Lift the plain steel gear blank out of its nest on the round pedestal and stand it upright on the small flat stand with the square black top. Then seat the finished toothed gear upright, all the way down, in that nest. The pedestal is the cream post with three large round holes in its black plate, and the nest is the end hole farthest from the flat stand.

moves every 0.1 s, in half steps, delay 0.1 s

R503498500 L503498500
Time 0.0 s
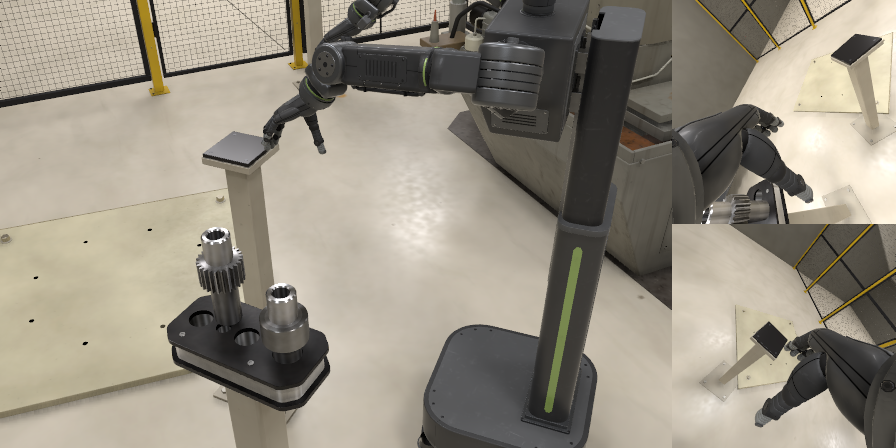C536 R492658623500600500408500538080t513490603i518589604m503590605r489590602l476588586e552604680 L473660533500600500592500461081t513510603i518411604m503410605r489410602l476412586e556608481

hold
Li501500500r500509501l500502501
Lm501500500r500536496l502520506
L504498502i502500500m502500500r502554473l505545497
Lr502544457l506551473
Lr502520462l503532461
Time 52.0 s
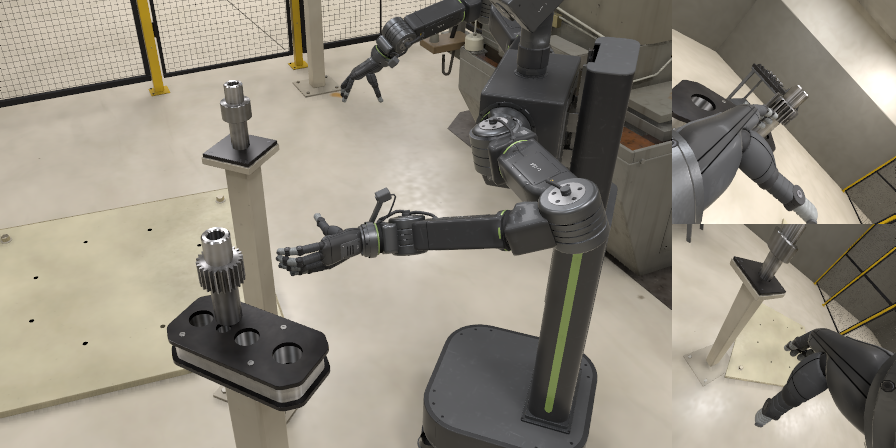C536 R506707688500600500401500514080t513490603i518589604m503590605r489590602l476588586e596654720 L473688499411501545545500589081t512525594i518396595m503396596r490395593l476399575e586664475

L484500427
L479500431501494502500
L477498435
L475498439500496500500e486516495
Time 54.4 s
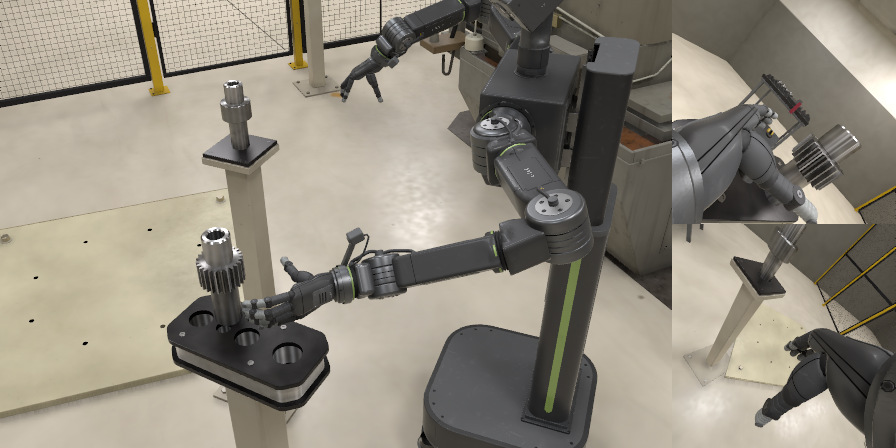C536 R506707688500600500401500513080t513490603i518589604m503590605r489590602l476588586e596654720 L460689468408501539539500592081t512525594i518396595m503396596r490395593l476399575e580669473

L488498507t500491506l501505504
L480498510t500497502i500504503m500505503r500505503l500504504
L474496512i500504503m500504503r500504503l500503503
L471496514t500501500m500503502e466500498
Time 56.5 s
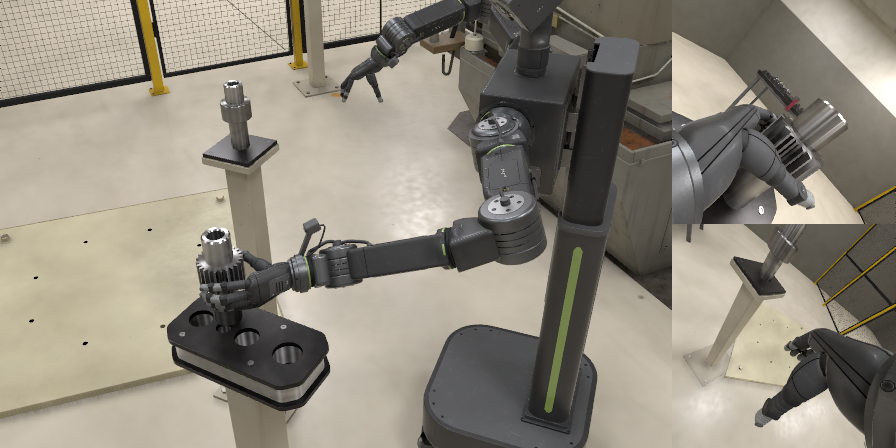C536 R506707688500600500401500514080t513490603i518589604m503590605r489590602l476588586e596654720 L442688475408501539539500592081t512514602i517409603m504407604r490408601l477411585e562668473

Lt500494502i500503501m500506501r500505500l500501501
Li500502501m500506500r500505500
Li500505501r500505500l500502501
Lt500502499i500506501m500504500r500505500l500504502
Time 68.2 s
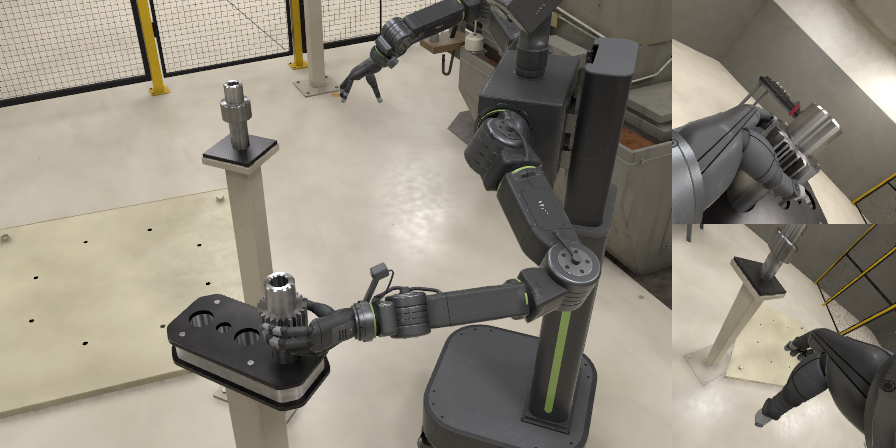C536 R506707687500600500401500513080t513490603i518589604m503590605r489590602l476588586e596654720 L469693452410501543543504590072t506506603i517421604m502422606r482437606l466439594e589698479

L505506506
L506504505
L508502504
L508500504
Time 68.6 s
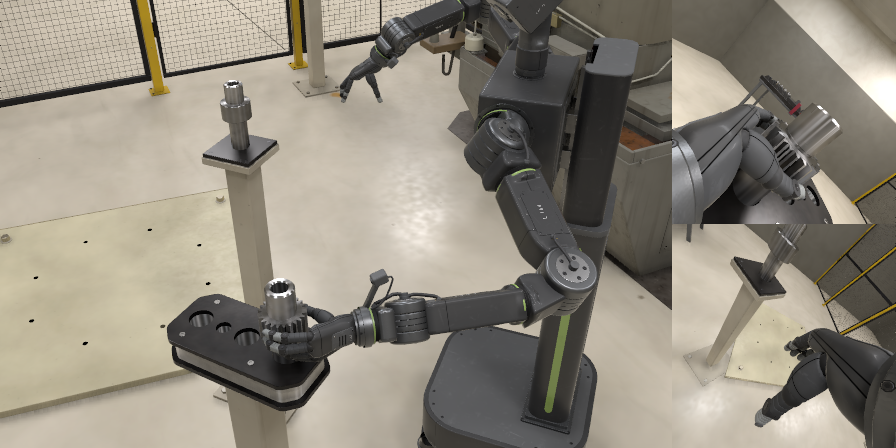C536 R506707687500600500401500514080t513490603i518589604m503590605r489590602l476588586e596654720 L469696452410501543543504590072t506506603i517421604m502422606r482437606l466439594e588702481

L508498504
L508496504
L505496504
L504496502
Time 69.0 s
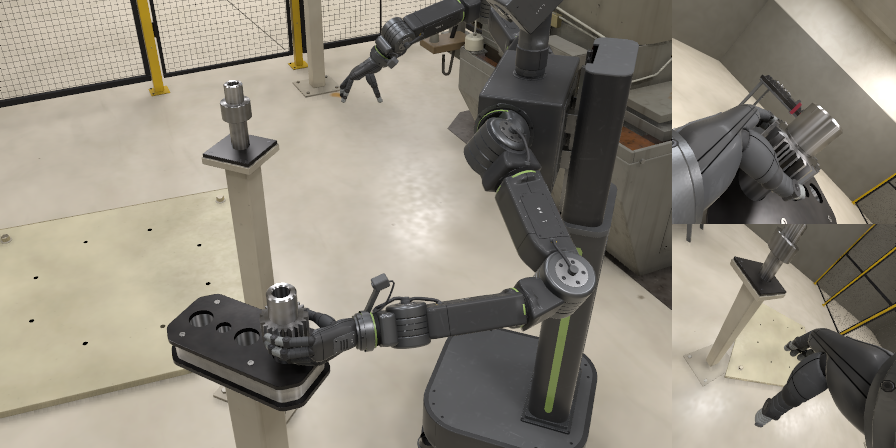C536 R506707687500600500401500513080t513490603i518589604m503590605r489590602l476588586e596654720 L469698452410501543543504590072t506506603i517421604m502422606r482437606l466439594e588705482

L504498502
L504500502
L504500502
L504502502
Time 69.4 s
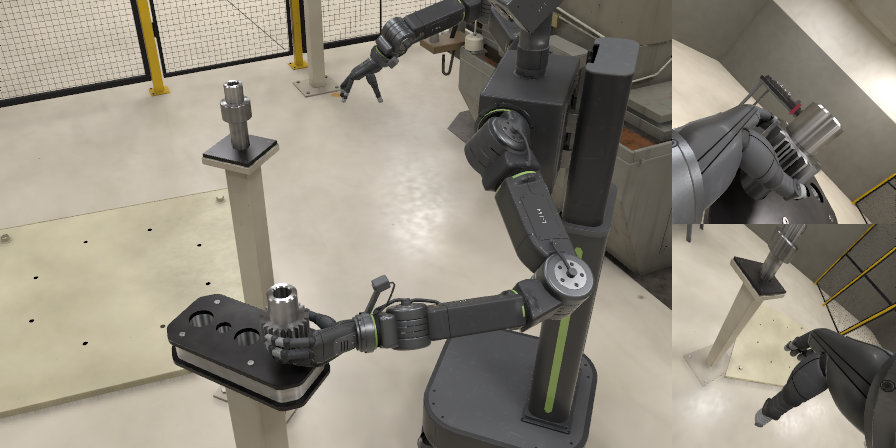C536 R506707688500600500401500514080t513490603i518589604m503590605r489590602l476588586e596654720 L469699452410500543543505590072t507506603i518421604m502422606r483437606l467439594e588706483

L504502502
L504502502
L504504502m500511499l505508500
Li500507500
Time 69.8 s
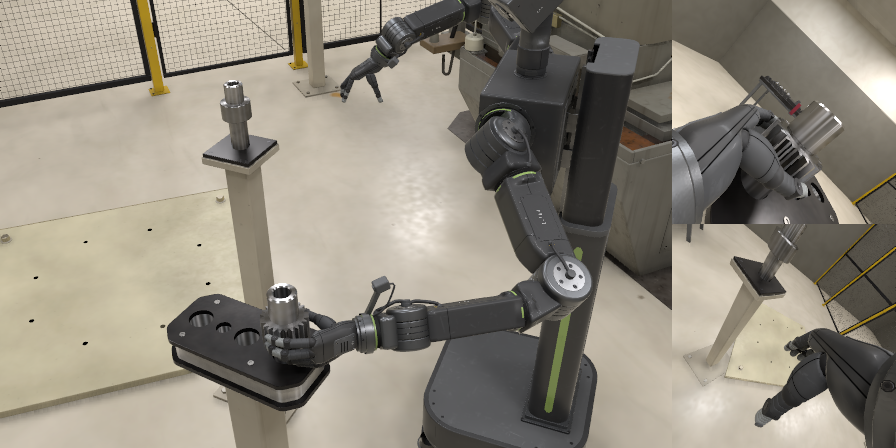C536 R506707688500600500401500514080t513490603i518589604m503590605r489590602l476588586e596654720 L469699452410500543543506590072t509506603i519420604m503422606r484437606l468439594e587708483

L504504502t501488500m500512499l504507500
Li500508500
Lt500488500
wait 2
L504508502t500494500i500504500m500506500r501503500l502504500
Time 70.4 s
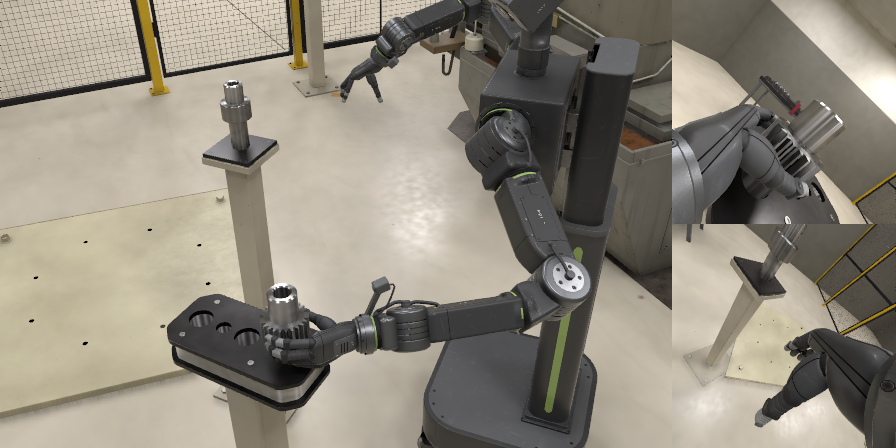C536 R506707688500600500401500514080t513490603i518589604m503590605r489590602l476588586e596654720 L469699452410501544543506590072t510505603i520421604m504422606r485437606l469439594e587708483

L506506501t500501500i500501500m500501500r500501500l499500500
Li500499500m500499500r500499500l501499500
Lt499502500i500499500m500499500r500498499l500498500
Lt499502500i500498500m500498500r500498499l500498499
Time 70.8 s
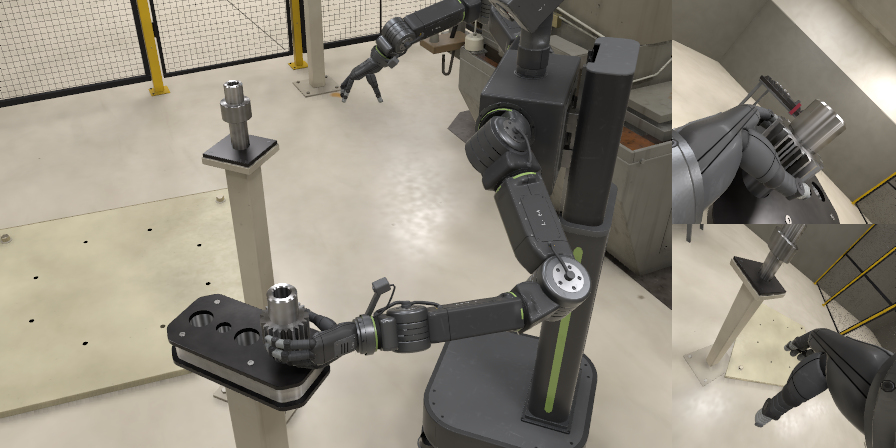C536 R506707688500600500401500514080t513490603i518589604m503590605r489590602l476588586e596654720 L469700452410500544544505590076t511507603i520419604m504420606r485436606l469437594e587709483

L504502502i500497500m500498500r500498499l501501499
Lt501505499i499491500m499491500r502493498l506494497
Lt502508496i498488497m499487496r503489498l507490497
Lt502512494i498487494m499484493r502479497l507481495
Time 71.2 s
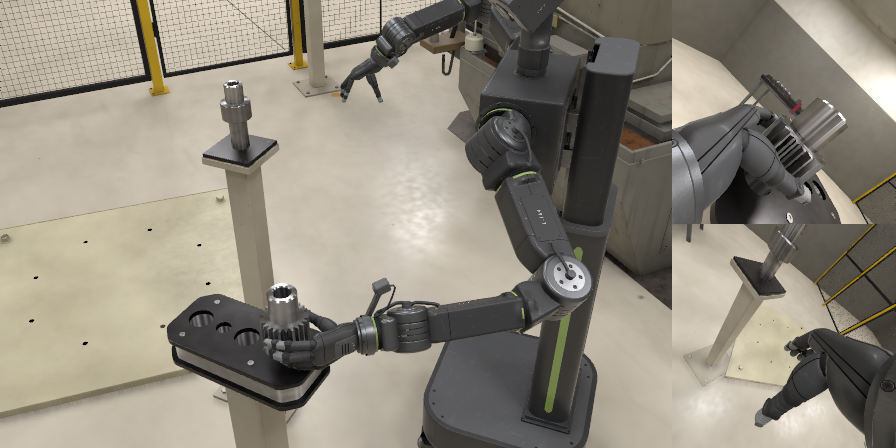C536 R506707688500600500401500514080t513490603i518589604m503590605r489590602l476588586e596654720 L469700452410501544544504590081t510512603i520411604m504414606r486431604l473433592e587708483

Lt501514491i499486490m500486491r502472493l503479492
Lt499510494i499488492m500489493r502476492l500481490
Lt500505496i500491493m500493495r502482490l499485489
Lt501501499i500498498r501491494l498485488
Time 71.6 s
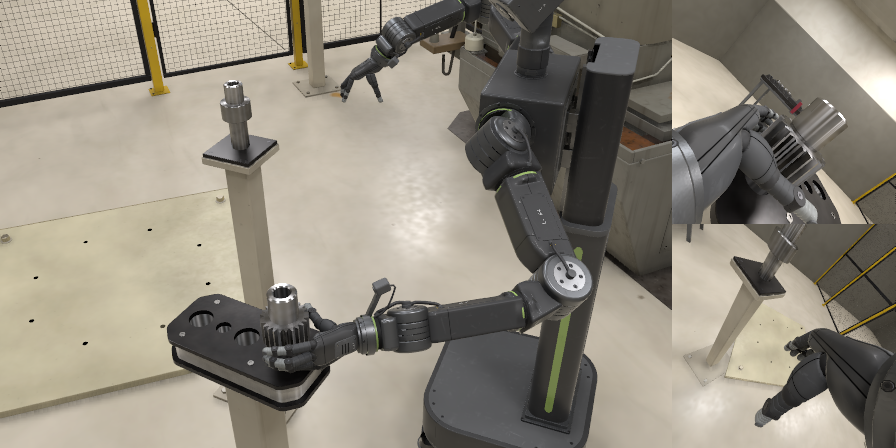C536 R506707688500600500401500513080t513490603i518589604m503590605r489590602l476588586e596654720 L470700452410501544543504590081t511526594i518396595m503397597r489401597l477411585e587708483

Li500500499r500495496
Lr500498499
hold
hold
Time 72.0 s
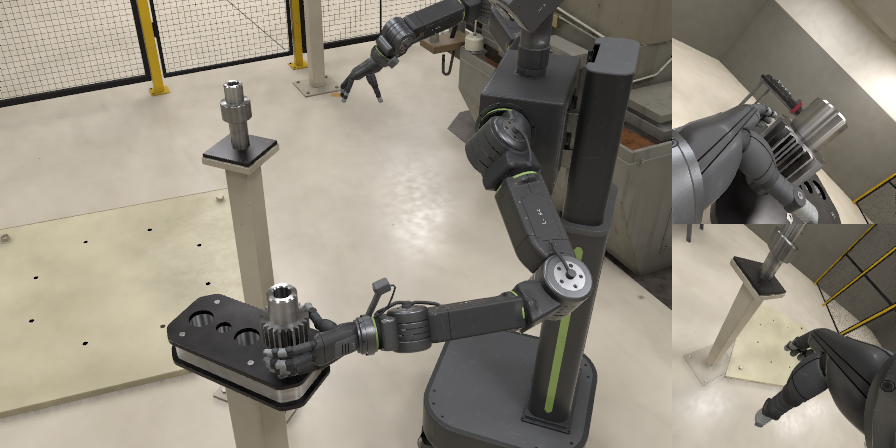C536 R506707688500600500401500513080t513490603i518589604m503590605r489590602l476588586e596654720 L470700452410501544543504590081t513526594i518395594m503395595r489394592l476399575e587708483

hold
hold
L500500497
hold
L499500498
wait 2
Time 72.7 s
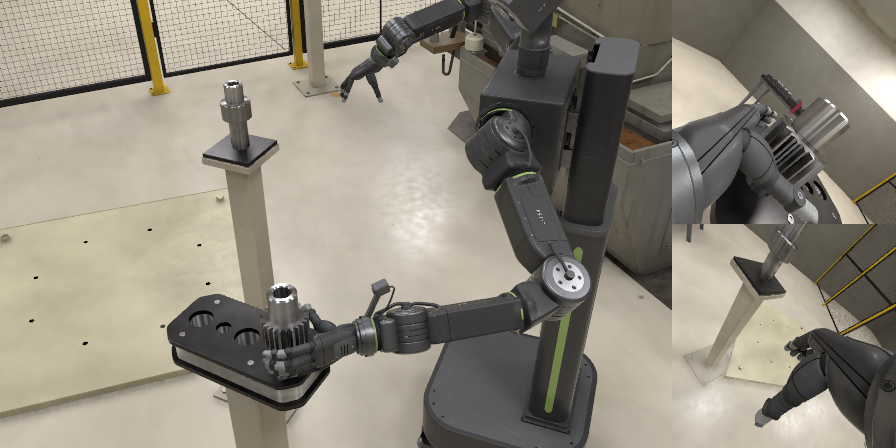C536 R506707688500600500401500513080t513490603i518589604m503590605r489590602l476588586e596654720 L469701452410501544544504590081t513526594i518395594m503395595r489394592l476399575e587708483

hold
L509496498
L513492498
L521490492
L528486487
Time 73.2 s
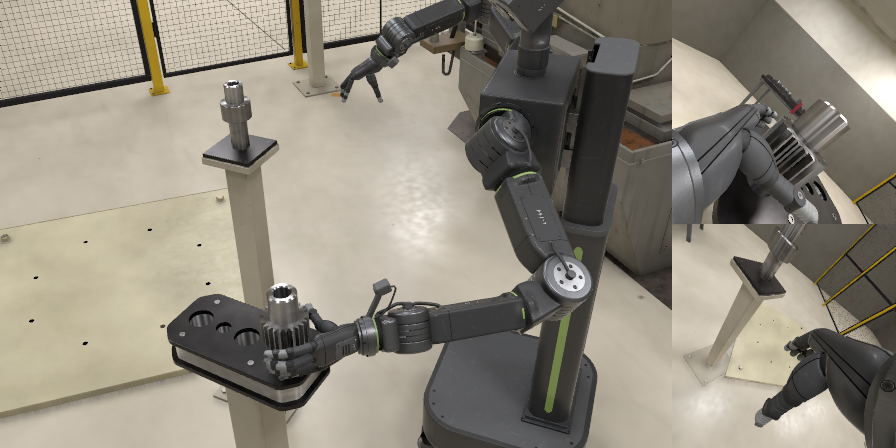C536 R506707688500600500401500514080t513490603i518589604m503590605r489590602l476588586e596654720 L470700451410501543543504590081t513526594i518395594m503395595r489394592l476399575e587708483

L537480483
L545474480
L546470478
L545466480
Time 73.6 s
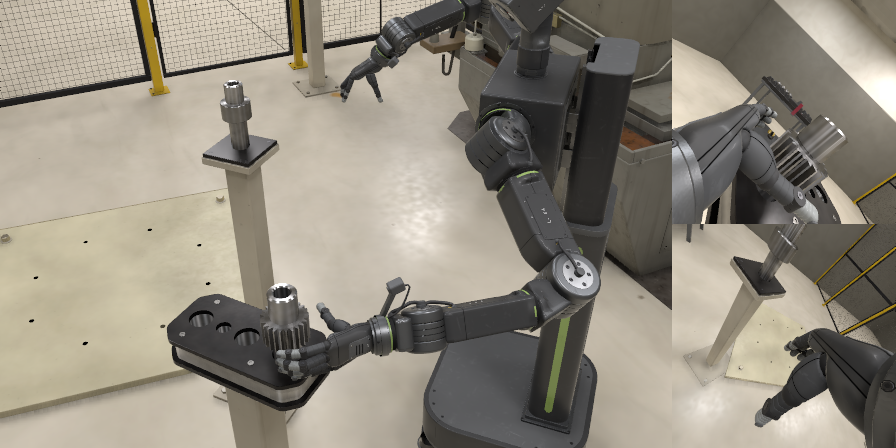C536 R506707688500600500401500513080t513490603i518589604m503590605r489590602l476588586e596654720 L476697448410501543543504590081t513526594i518395594m503395595r489394592l476399575e591708484

L540462483499500498500
L538460487498500494500
L534456489497500492500
L534454492498500491500e533434488
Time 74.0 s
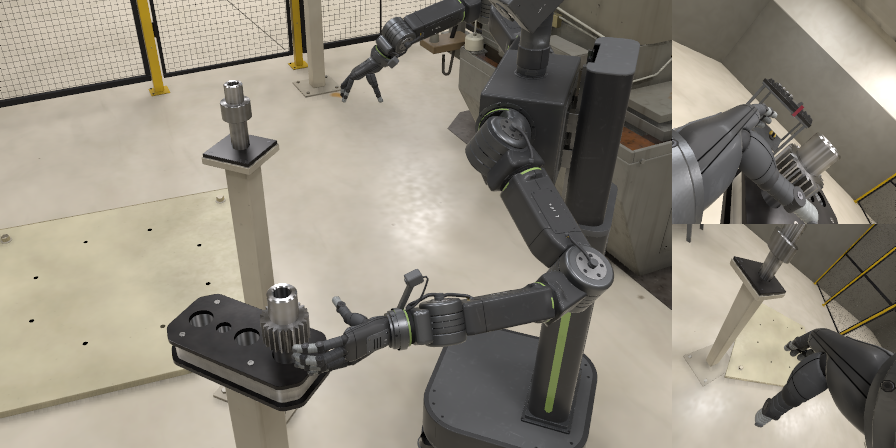C536 R506707688500600500401500514080t513490603i518589604m503590605r489590602l476588586e596654720 L483691445410503543543504590081t513526594i518395594m503395595r489394592l476399575e596704484

L531452495498500491500
L528450497498500491500
L527444500497500490500
L526440501497500490500
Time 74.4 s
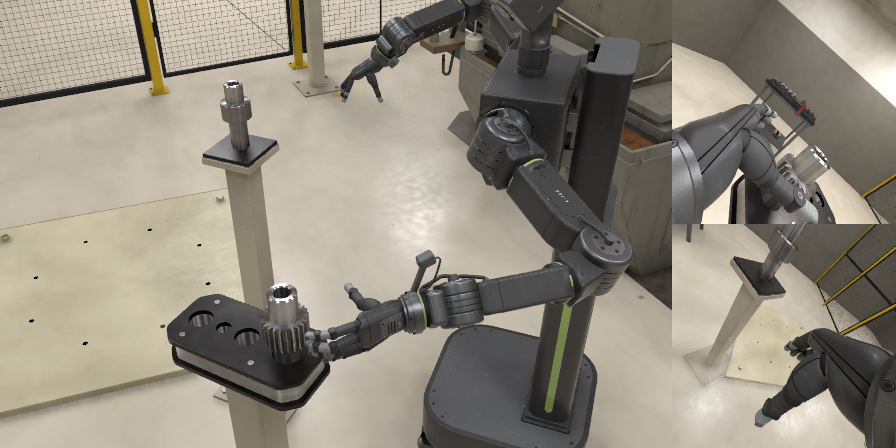C536 R506707688500600500401500514080t513490603i518589604m503590605r489590602l476588586e596654720 L487684444410509543543502590081t513526594i518395594m503395595r489394592l476399575e601693482

L525438504497500490500
L524440505498500491500
L518448507498500494500e515458504
L512456506498500494500e506476501
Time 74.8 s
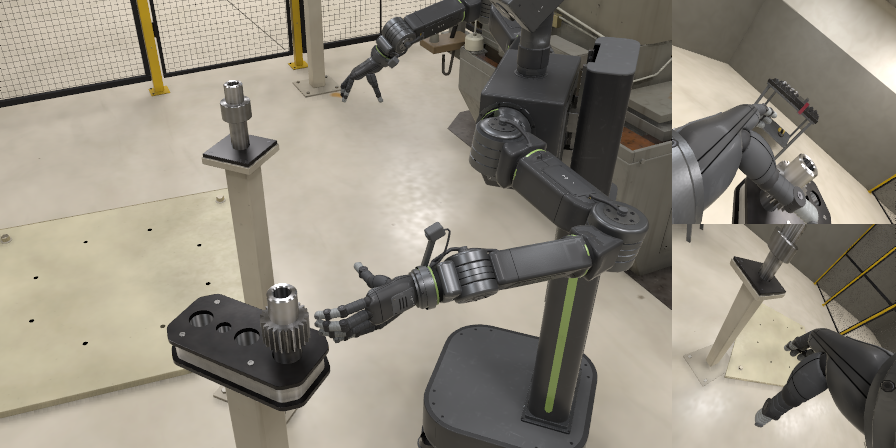C536 R506707688500600500401500514080t513490603i518589604m503590605r489590602l476588586e596654720 L491674445411515543543501590081t513526594i518395594m503395595r489394592l476399575e606680482

L508466504499500496500e503490500
L507474502e500498500
L506482501
L503490500500500500500
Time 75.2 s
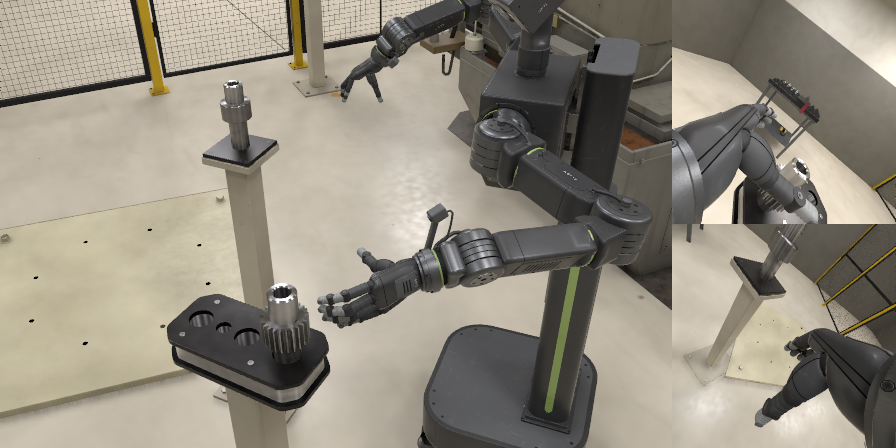C536 R506707688500600500401500514080t513490603i518589604m503590605r489590602l476588586e596654720 L493668445411518543543500590081t513526594i518395594m503395595r489394592l476399575e606677482

L503496500
hold
hold
hold
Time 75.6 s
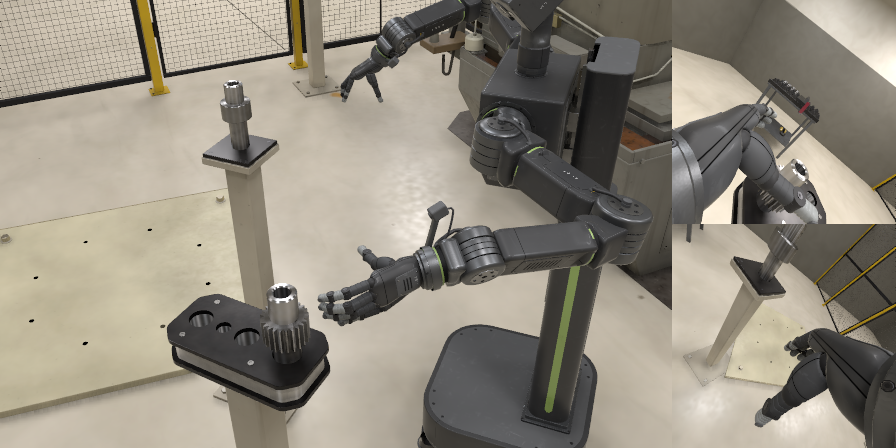C536 R506707688500600500401500513080t513490603i518589604m503590605r489590602l476588586e596654720 L493668445411518543543500590081t513526594i518395594m503395595r489394592l476399575e606677482

hold
hold
hold
hold
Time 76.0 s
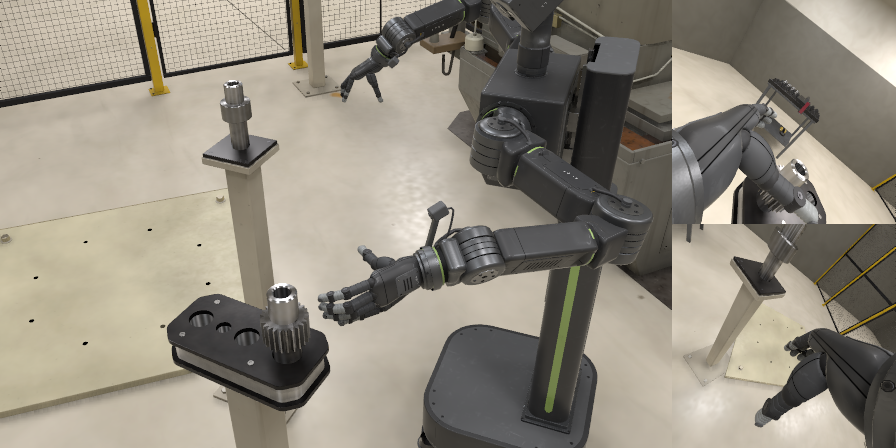C536 R506707688500600500401500514080t513490603i518589604m503590605r489590602l476588586e596654720 L493668445411518543543500590081t513526594i518395594m503395595r489394592l476399575e606677482

done
